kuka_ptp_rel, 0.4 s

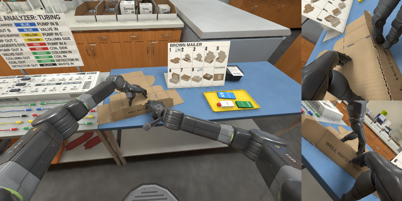R joints 48 33 -72 110 10 -60 58, 481 -30 846, 26 11 -96, 88 38 28, 96, tips 15 -12 123, 21 102 126, 4 105 125, -12 104 122, -28 104 102. L joints 66 15 -69 48 84 -50 -35, 622 49 814, 1 -2 -100, -54 84 -2, 96, tips 15 12 122, 21 -106 124, 3 -110 124, -12 -107 122, -28 -104 102. Torso joints 307. Base. Head -3 46. Camera 84 -4 1398, 67 -3 -74, -5 -100 0

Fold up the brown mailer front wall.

R: PTP_REL {A1 3.84, A2 -2.90, A3 0.11, A4 -5.63, A5 8.37, A6 -1.49, A7 -4.28}
R: SET_middle({middle_x -0.4, middle_y 1.3, middle_z 0.1})
R: SET_ring({ring_x -0.4, ring_y 2.5, ring_z -0.4})
L: GRIP(90.0)
L: SET_middle({middle_x 1.0, middle_y 3.2, middle_z 0.7})
